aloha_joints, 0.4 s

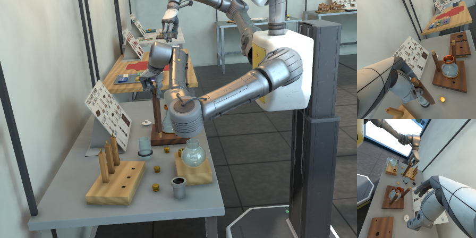R joints 27 110 -2 100 141 -84 -42, 463 -481 465, 0 0 -100, 45 89 0, 73, tips 11 6 134, 26 95 136, 7 95 136, -11 43 71. L joints 65 37 -47 124 64 -80 46, 554 -39 292, -10 -12 -99, -68 73 -2, 6, tips 16 -34 134, 18 -64 135, 7 -49 68, -12 -46 60. Torso joints 654. Base. Camera 456 1425 727, 1 -94 -35, -100 2 -7
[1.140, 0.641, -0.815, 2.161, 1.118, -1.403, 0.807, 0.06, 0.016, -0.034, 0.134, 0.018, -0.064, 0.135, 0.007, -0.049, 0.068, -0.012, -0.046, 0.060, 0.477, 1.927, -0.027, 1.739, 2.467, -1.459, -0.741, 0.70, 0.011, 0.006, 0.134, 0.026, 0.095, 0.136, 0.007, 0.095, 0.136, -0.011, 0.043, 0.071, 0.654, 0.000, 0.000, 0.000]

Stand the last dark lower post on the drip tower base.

[1.231, 0.441, -0.874, 2.005, 1.323, -1.299, 0.421, 0.00, 0.020, -0.061, 0.124, 0.022, -0.038, 0.123, 0.007, -0.048, 0.068, -0.012, -0.046, 0.060, 0.477, 1.929, -0.028, 1.739, 2.469, -1.457, -0.742, 0.71, 0.011, 0.006, 0.134, 0.026, 0.095, 0.136, 0.007, 0.096, 0.136, -0.011, 0.043, 0.071, 0.654, 0.000, 0.000, 0.000]
